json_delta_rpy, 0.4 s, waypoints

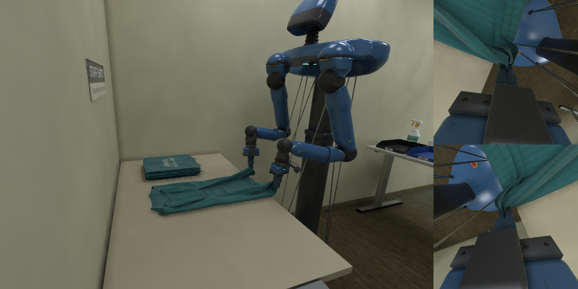R 260 -136 62, 1 14 -99, 97 -26 -3, 4. L 256 137 63, 0 -14 -99, -97 -25 4, 4. Base. Camera 926 1026 571, -34 -90 -27, -94 34 3

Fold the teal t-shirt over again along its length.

{"right": {"position": {"x": -6.9, "y": -6.9, "z": -4.6}, "rotation": {"roll": -1.3, "pitch": 1.7, "yaw": -15.5}, "grip": 0.05}, "left": {"position": {"x": -5.3, "y": 9.9, "z": -5.0}, "rotation": {"roll": 1.5, "pitch": 1.8, "yaw": 15.7}, "grip": 0.06}, "base": {"forward": -0.1, "left": 0.0, "turn_left": 0.0}}
